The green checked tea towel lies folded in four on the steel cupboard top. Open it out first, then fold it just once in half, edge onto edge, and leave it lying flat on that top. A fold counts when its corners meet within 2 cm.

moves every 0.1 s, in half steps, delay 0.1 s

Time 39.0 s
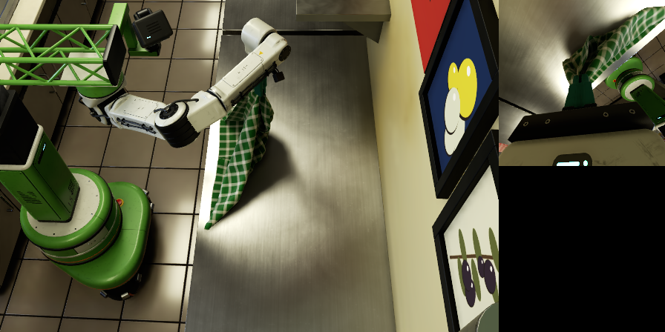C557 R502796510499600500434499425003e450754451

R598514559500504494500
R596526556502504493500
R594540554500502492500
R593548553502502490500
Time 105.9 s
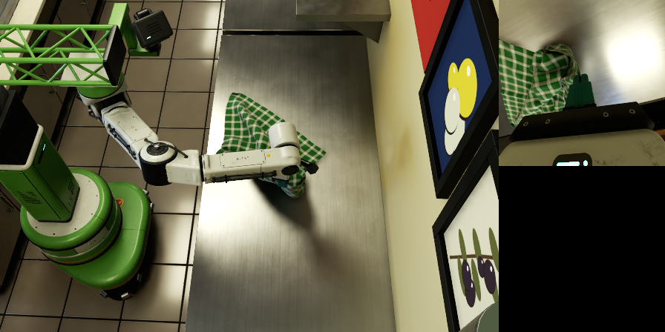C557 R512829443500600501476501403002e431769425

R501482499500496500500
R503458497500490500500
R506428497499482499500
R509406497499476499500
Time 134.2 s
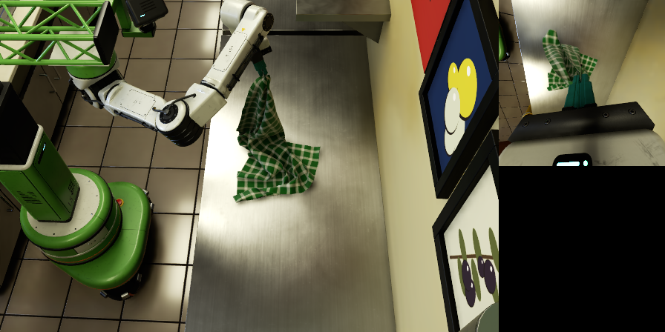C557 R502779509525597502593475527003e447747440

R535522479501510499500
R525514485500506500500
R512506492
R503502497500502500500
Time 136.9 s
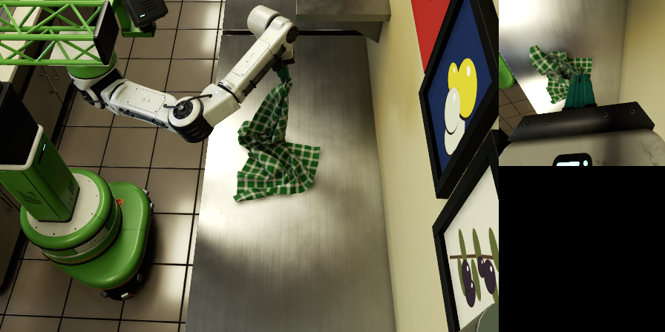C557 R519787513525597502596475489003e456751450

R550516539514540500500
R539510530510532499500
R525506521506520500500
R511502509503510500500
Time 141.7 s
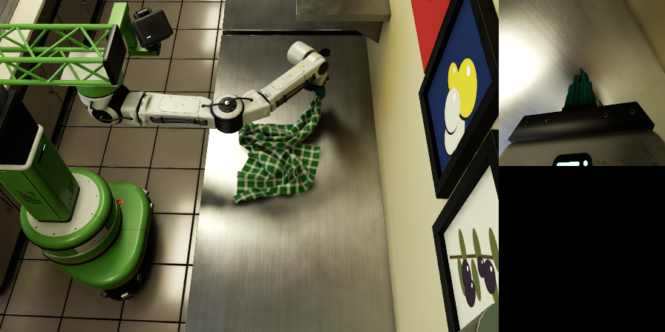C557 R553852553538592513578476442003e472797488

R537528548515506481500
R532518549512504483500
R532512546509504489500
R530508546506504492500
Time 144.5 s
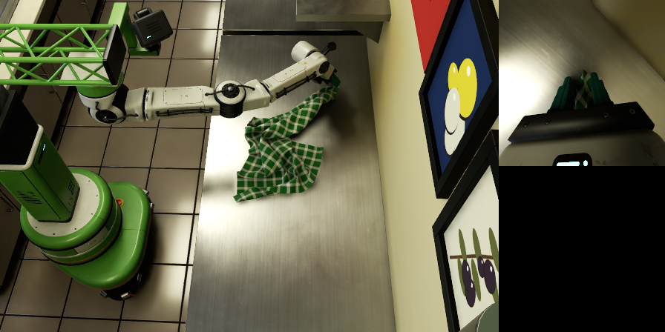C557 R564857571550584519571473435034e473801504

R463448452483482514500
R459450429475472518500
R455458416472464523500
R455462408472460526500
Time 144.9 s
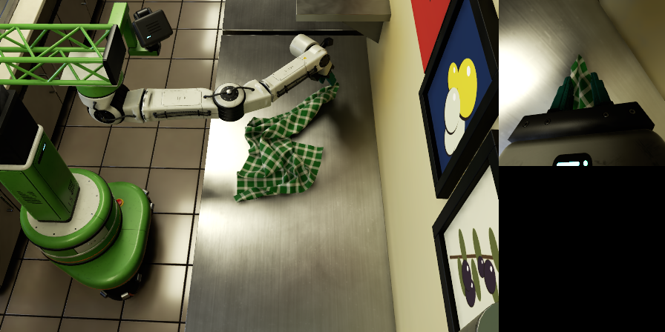C557 R557847559539591514582472450034e473793493

R455464408474458525500
R458472405475456523500
R461480402479456522503
R467492400485456519500
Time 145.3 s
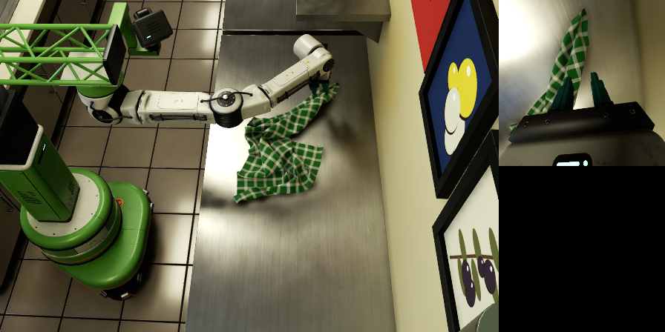C557 R548840540521598506597481483034e472788483

R471502396488456517504
R474508393491454514500e482514434
R475510394492454512500e484512439
R477510396492456512500
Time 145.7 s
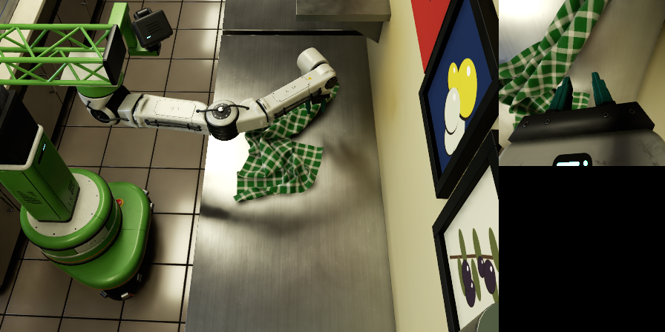C557 R542840518509600503598491516038e468790469

R478506406494458511500
R483508426495468510503
R488504449498480507500
R494500476500490503500
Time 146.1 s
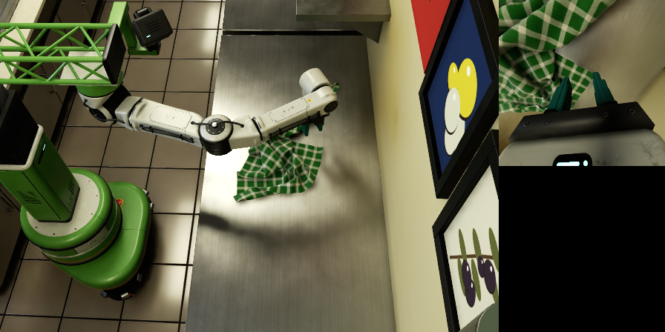C557 R539842500501600500591499542041e465790461

hold
hold
R500500500499500501500
hold
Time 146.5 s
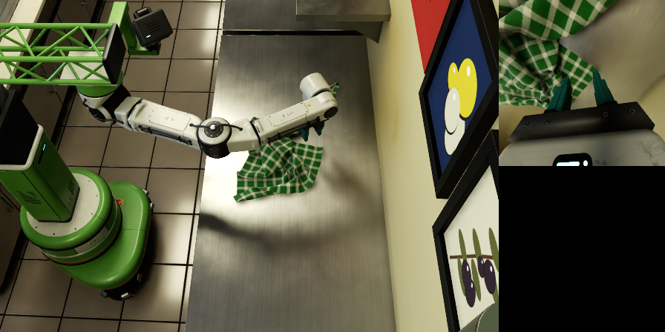C557 R538842498501600501590499544041e465790460

R504510499
R513526496
R527550494499500501500
R536572491500500503500
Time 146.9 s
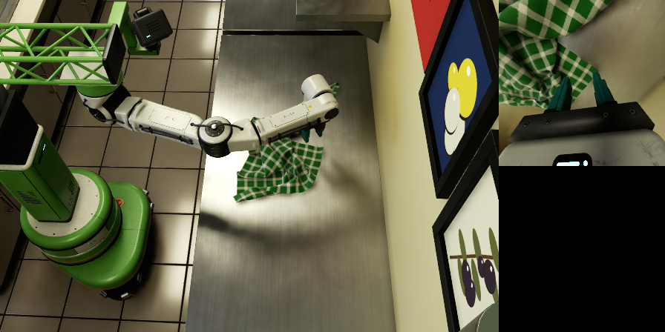C557 R540846497500600500590500545041e466792463

R534576493500500503500
R523564495
R511546498
R503532497
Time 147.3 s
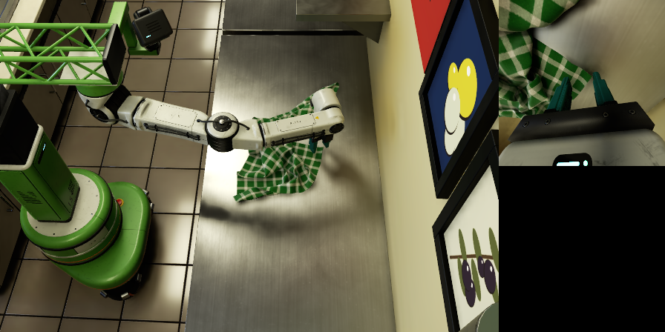C557 R546860496498600500590502545041e469799471

R500516500499500499494
R497506500
R496506498500500500487
R494506497
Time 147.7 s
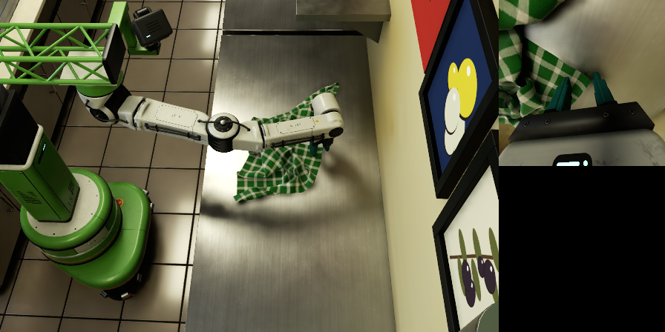C557 R546863496498600499589502545041e469800471

R496506498500500500484
R496506498
R496506498500500500493
R496506498
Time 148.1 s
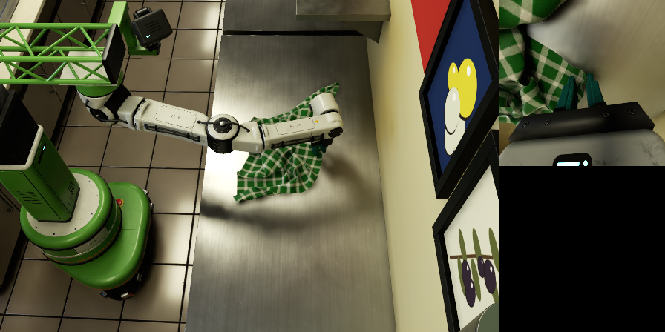C557 R545863495498600499589502545017e468800470

R496506498501500499495
R494506500
R496506498500500500495
R493506498
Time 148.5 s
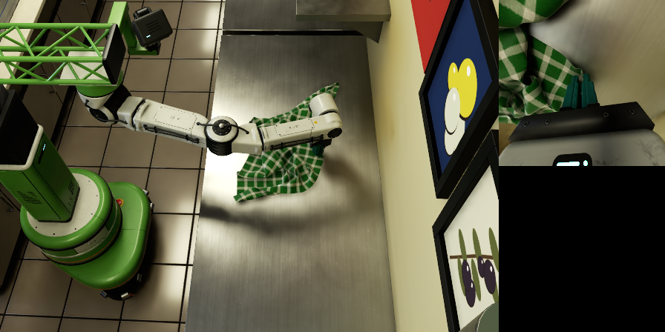C557 R545863495499600499589502545005e468800468

hold
hold
hold
R499490499
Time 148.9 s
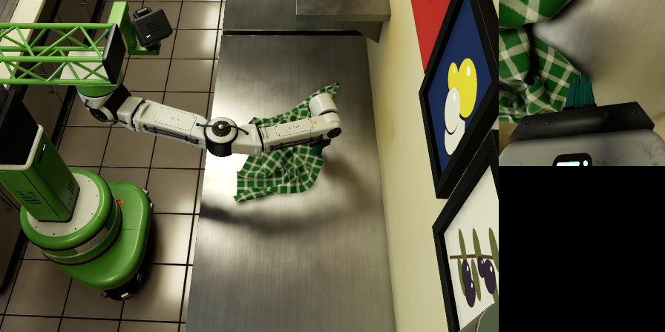C557 R544863495498600499589502545002e467800467

R499468496501502499500
R503436489503506494500
R508412479502512493500
R514402471500518494500
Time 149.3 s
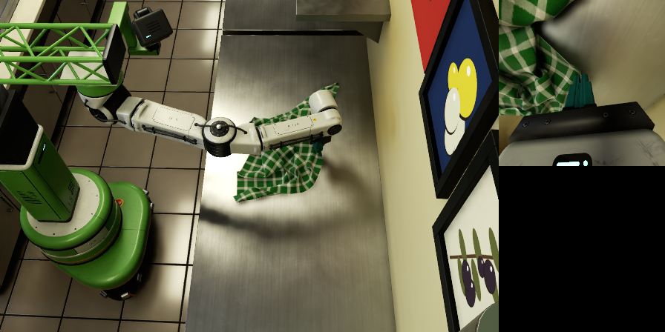C557 R545852492501600500591499541002e466794464

R518402464500524494500
R520406457500530492500
R520410448500534489500
R519422436500538486500
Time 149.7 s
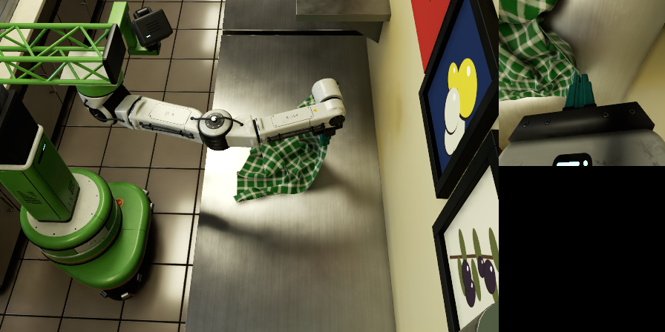C557 R549832483507600499598493521002e465783463

R517434424500544486500
R514444416502548485500
R511450415502546482500
R509464431502536485500
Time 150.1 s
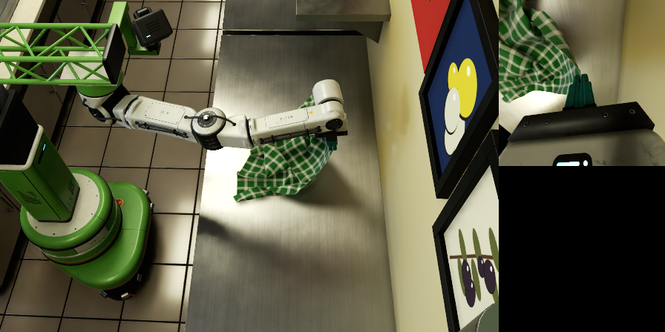C557 R552819467518598497598482488002e462777456

R507476455502524490500
R504488480500512494500
hold
hold
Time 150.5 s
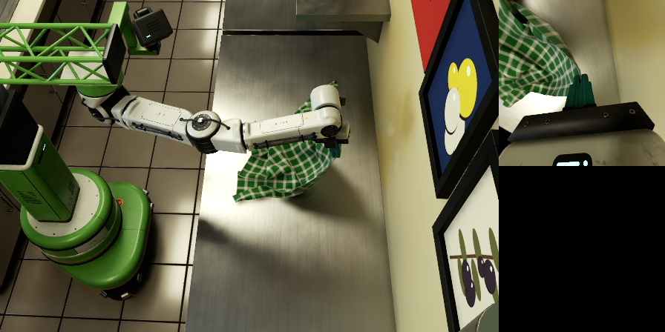C557 R553816461522597495595477477002e460775454

hold
hold
R500498500
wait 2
R500500500
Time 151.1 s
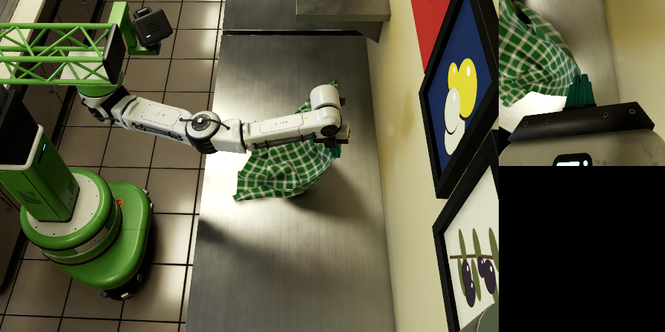C557 R553816461522597495595477477002e460775454

R500502492501504499500
R502508476500508497500
R505518452499516493500
R507528428500524489500
R506536410502530485500
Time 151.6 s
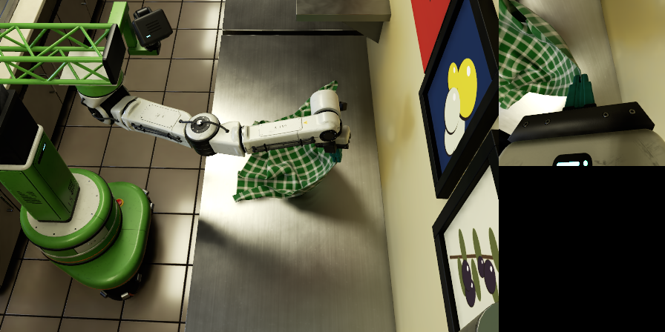C557 R554819454525596493592474470002e458777450

R506538404502532485500
R505546408502530485500
R502558414500528486500
R499568419500526486500
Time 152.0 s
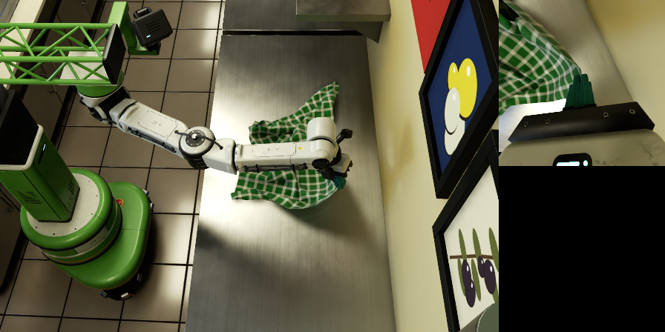C557 R556828434533593488579465450002e453784442

R495574428500524486500
R494574432500522486500
R494566440498518486500
R495556447495516483500
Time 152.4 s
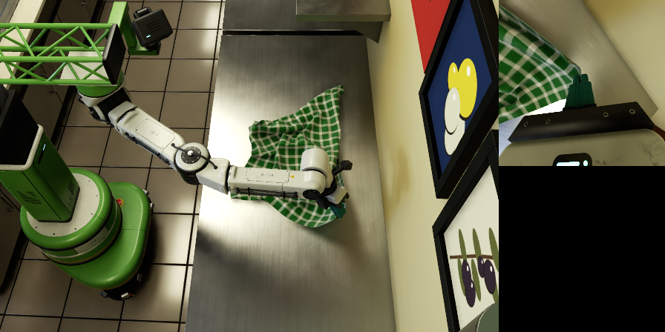C557 R555843419540590482566458437002e449793436

R493548454492512480500
R492540459491508481500e464538468
R491538461491508481500e466536472
R494532467492508483500e468524478
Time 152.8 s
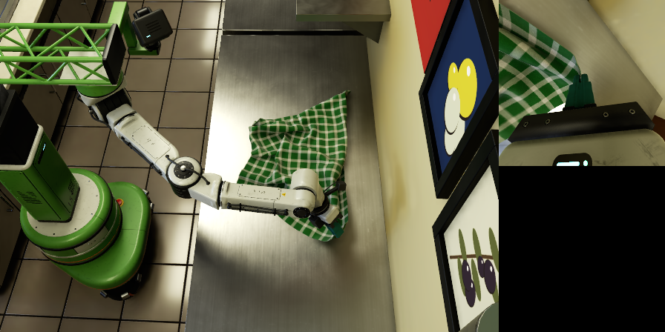C557 R554854409549583474554447435002e441800429

R495522477493504487500
R496512487496502493500
hold
R499500499
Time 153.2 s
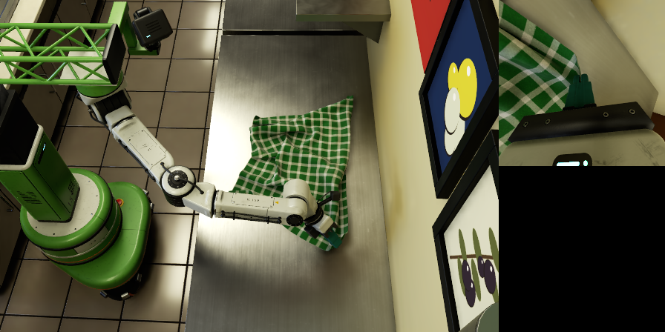C557 R553858405555577469548440436002e438802427

hold
hold
R500498500500500500522
hold
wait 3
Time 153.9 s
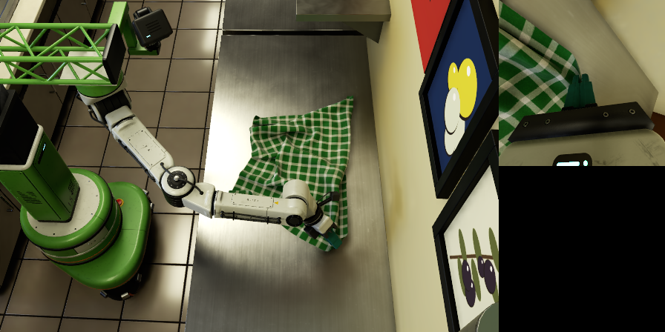C557 R553858405555577469548440436013e438802427

R500500500
hold
hold
R500500497
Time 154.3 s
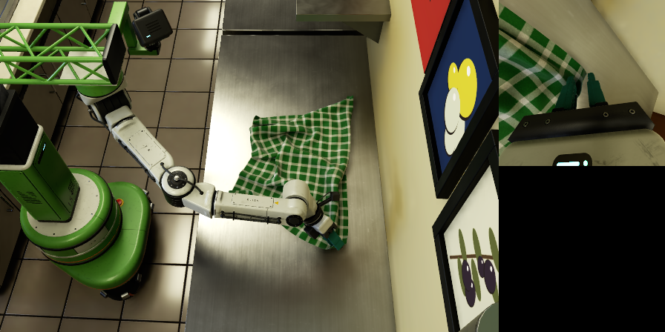C557 R553858405555577469548440436024e439802427

R503502494
R510504488
R516504482
R518504481
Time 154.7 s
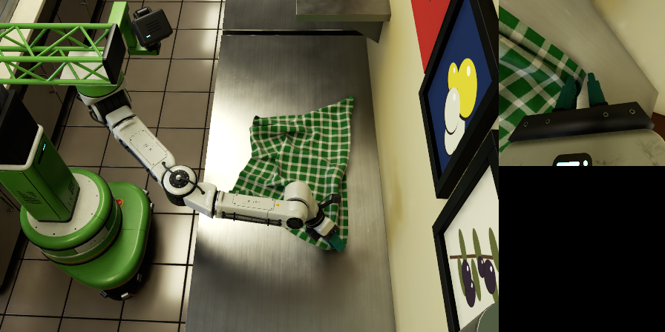C557 R555859402555578469548440435024e441803429

R515502484
R509500489
hold
hold
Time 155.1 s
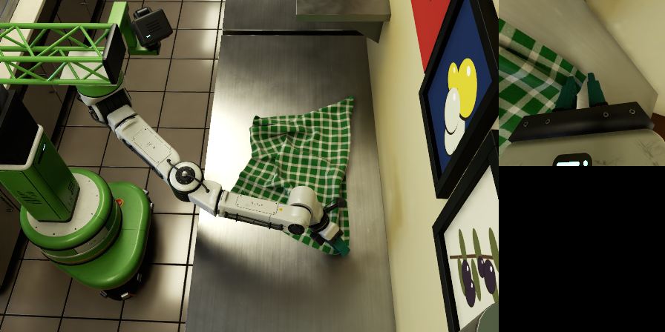C557 R557859400555578469548440435024e444804432

hold
R497484503
R493464510
R482448528503500503500
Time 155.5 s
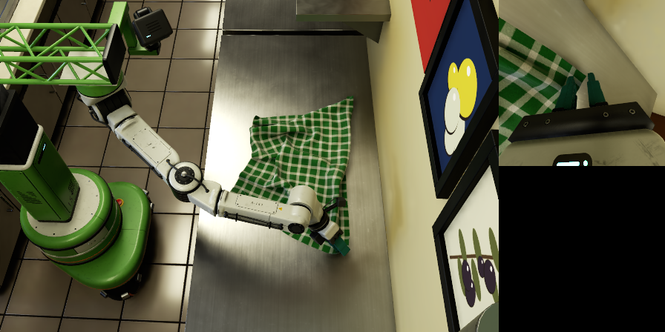C557 R556856401555577469548440436024e442802430

R470444550504500507500
R461452575507500510500
R456462590507500513500
R451470597508500514500
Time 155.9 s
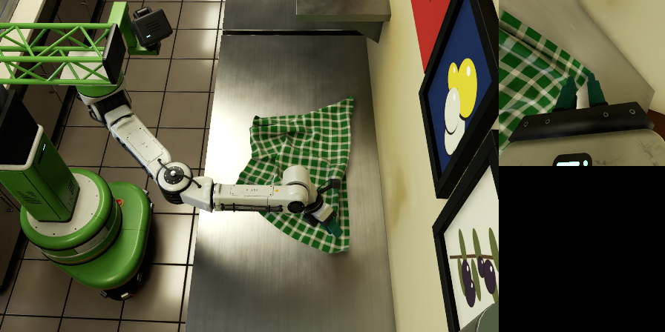C557 R549846415550582472551446434024e437794425

R451470600508500514500
R450470599509500516500
R453468602509500516500
R451470600508500514500
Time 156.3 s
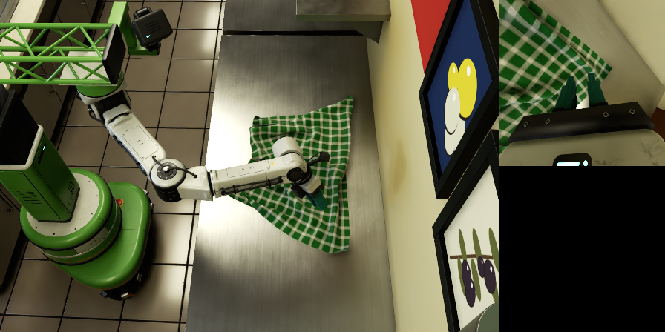C557 R538839435542588477556455431024e435786424

R451470600508500514500
R451470600509500516500
R453470602509500516500
R453478602508500514500e518486516
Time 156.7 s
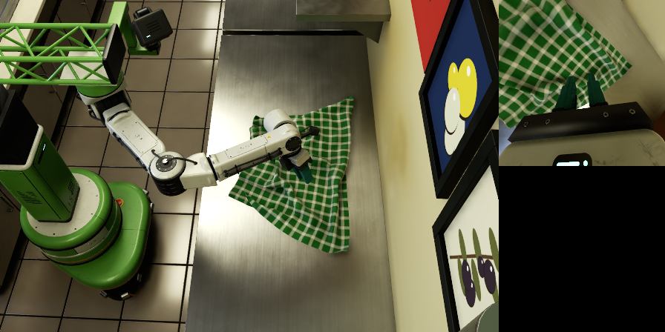C557 R528833456533593482560465428024e437780426

R450486602508500514504e523496519
R450498604509500516500e525498521
R450504602508500514507
R450508602508500514500
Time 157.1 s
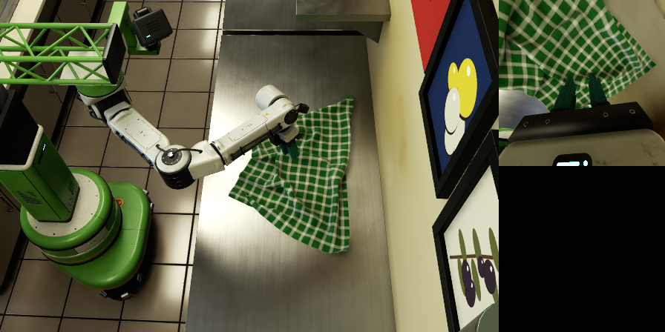C557 R517832477523596487563474427031e442779430

R448508603509500513503
R450506602509500513500
R448506600508500514500
R450508602509500516500
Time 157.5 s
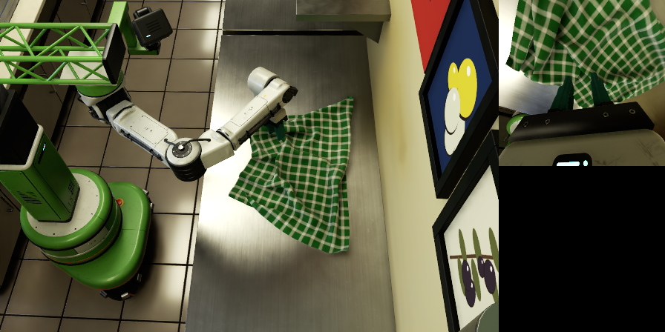C557 R506834498514599492565485426034e449780437

R450508602509500516505
R450508599508500514500
R453506593507500513500
R462506574507500510500
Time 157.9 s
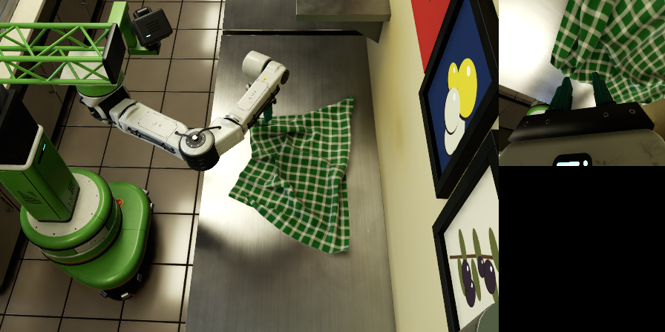C557 R496835519504600498566496425039e457782447

R474504549504500507500
R486502524
hold
hold
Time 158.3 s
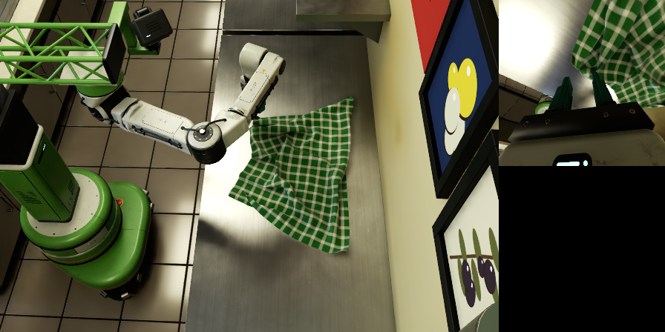C557 R492836526500600499566499425039e459783450

R500498500
hold
R500502503500496500500
R500512506500488500500
R500526511500474500503e507528507
R499540517500460500500e508534509
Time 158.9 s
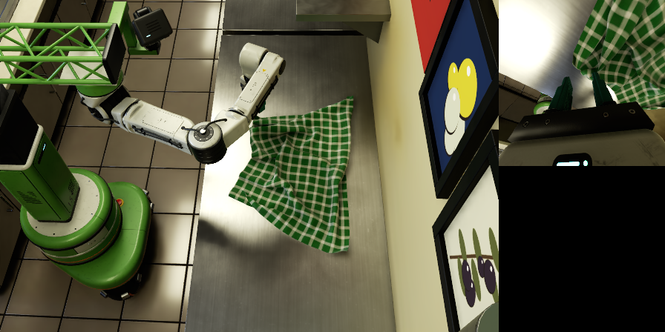C557 R492838527500600499571499429039e460786451

R499548523500452500500
R499552523500450500500
R499546520500456500500
R500532514501468499500
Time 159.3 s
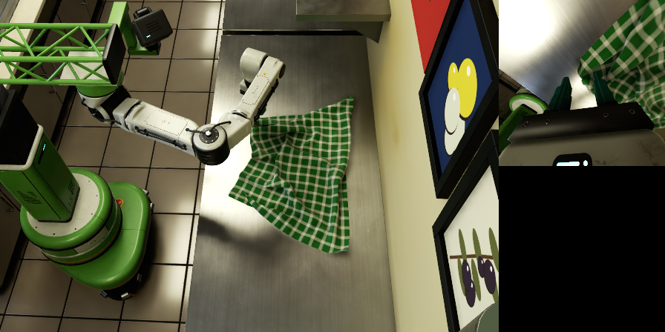C557 R492848531500600500590500457042e462792455

R498518510501480499500
R498506504500492500500
R500500500
hold
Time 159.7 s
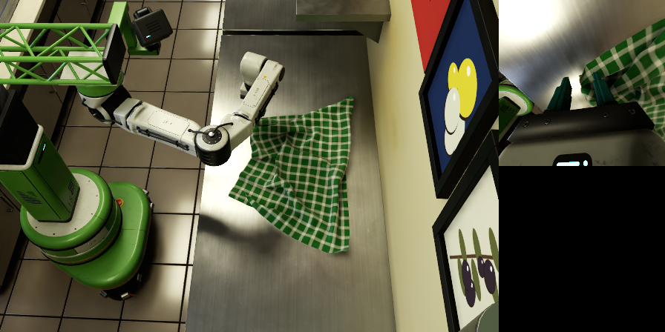C557 R492852533500600500595500468042e463793455

hold
R499500499500516500497
R499504499500532500492
R499506499500550500500
